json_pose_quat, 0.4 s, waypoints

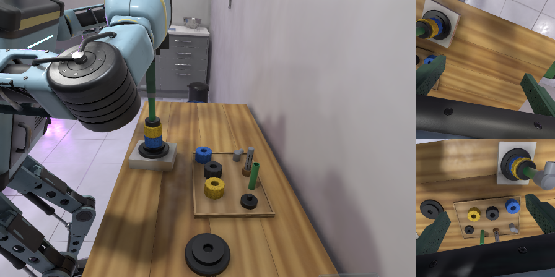R 416 -120 321, 0 0 -100, 0 100 0, 110. L 398 172 356, 0 0 -100, 0 100 0, 110. Base. Camera 424 -748 518, 20 84 -50, 98 -19 7
{"right": {"position": [0.416, -0.120, 0.321], "rotation": [0.000, 0.001, 1.000, 0.001], "gripper": 0.110}, "left": {"position": [0.398, 0.172, 0.356], "rotation": [0.001, 0.000, 1.000, -0.001], "gripper": 0.110}, "base": [0.000, 0.000, 0.000]}

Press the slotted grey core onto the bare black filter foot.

{"right": {"position": [0.415, -0.120, 0.321], "rotation": [0.002, 0.001, 1.000, 0.001]}, "left": {"position": [0.397, 0.172, 0.356]}, "base": [0.013, 0.047, 0.198]}
